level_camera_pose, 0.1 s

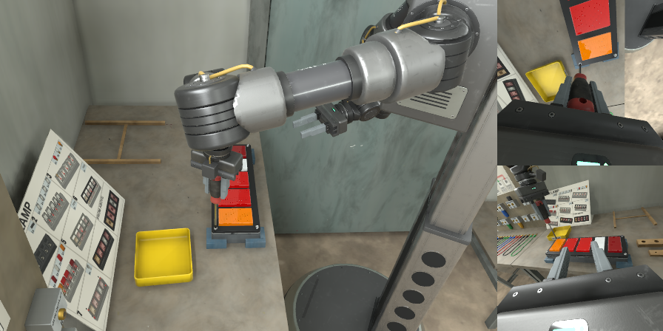R 195 767 1040, -91 20 -36, -36 0 93, 41. L -33 772 780, 0 100 0, 92 0 -40, 32. Base. Camera 967, 4 66 75, 100 -6 0
R549692510409520464464500593041 L492693445500600500592500460032 B500500500

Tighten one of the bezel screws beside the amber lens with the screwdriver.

R548692510 L492694445500600500563500422000
